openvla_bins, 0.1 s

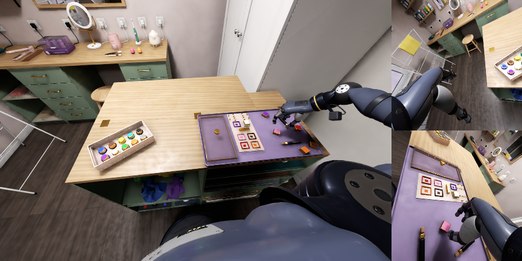R 397 -30 617, -1 62 78, -88 -38 29, 25, tips 15 19 124, 15 74 126, 6 43 74, -10 40 65, -21 38 59. L -514 82 220, 0 62 78, 60 63 -50, 96, tips 15 12 123, 21 -106 124, 4 -106 125, -13 -107 122, -28 -104 102. Camera 533, 0 -62 -78

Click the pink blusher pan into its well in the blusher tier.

128 128 128 128 128 128 64 128 128 128 128 128 128 128 128 128 128 128 128 128 128 128 128 128 128 128 128 128 255 128 128 128 128 128 128 128 128 128 128 128 128 128 128 128
